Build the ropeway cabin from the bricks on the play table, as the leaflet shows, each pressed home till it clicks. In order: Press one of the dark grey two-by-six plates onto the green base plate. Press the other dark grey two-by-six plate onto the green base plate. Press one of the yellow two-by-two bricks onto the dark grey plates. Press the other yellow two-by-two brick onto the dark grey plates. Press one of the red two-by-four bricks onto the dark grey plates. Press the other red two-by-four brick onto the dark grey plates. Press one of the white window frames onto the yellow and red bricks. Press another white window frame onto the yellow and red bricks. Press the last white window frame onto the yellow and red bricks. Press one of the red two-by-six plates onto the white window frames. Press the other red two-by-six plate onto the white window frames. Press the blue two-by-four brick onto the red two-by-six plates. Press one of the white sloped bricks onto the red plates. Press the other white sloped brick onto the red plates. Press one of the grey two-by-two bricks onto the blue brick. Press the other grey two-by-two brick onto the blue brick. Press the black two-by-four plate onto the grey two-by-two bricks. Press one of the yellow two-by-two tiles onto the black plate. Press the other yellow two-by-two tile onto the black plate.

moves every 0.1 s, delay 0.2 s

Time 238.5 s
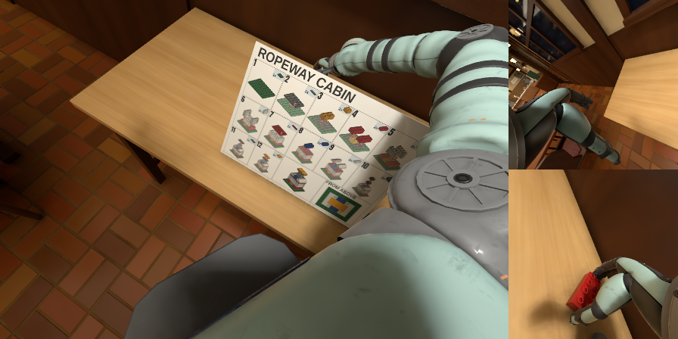C565 R572642403500600500490500600068t513499604i517577605m504581605e592553323 L453526312500600500550500413081t513510603i518411604m503410605e414484235 E470555

Rt500500501i501500500m500495500
Rt500499500i500501500m500495500
Rt500502500i500499500m499500500
Rt501511500i500494500m500499500
Rt501517500i500490500m500498500
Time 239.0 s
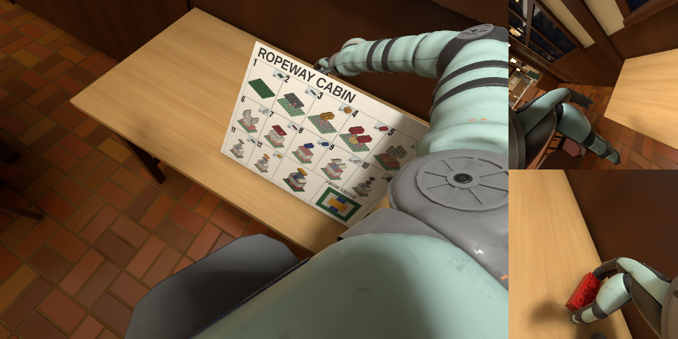C565 R572642403500600500490500600062t512500605i518575605m504574605e592553323 L453526312500600500550500413081t513510603i518411604m503410605e414484235 E470555

Rt501519500i500488500m500495500
Rm500494499
Rt500518499i499488500m500493499
hold
hold
R500493498
